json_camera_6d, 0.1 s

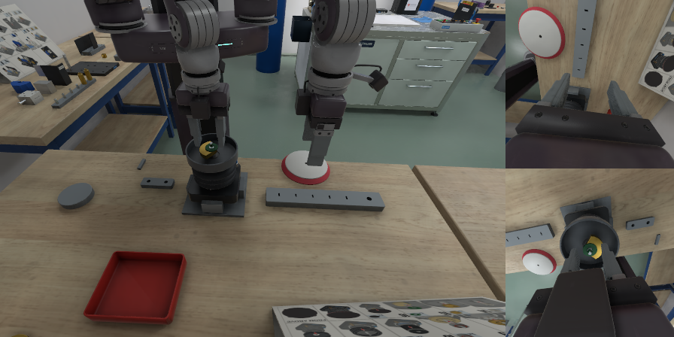R -97 -66 524, -2 73 68, -100 -4 2, 43. L 121 -44 471, -1 73 68, -5 68 -73, 70. Base. Camera 499, 2 -73 -68
{"right": {"position": [-0.097, -0.066, 0.524], "rotation": [-0.048, 0.679, -0.732, -0.999, -0.045, 0.024], "gripper": 0.043}, "left": {"position": [0.121, -0.044, 0.471], "rotation": [0.999, 0.044, -0.027, -0.050, 0.680, -0.732], "gripper": 0.070}, "base": [0.000, 0.000, 0.000]}

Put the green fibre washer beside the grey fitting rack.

{"right": {"position": [-0.097, -0.065, 0.526], "rotation": [-0.048, 0.679, -0.732, -0.999, -0.045, 0.024], "gripper": 0.038}, "left": {"position": [0.121, -0.044, 0.471], "rotation": [0.999, 0.044, -0.027, -0.050, 0.680, -0.732], "gripper": 0.070}, "base": [0.000, 0.000, 0.000]}
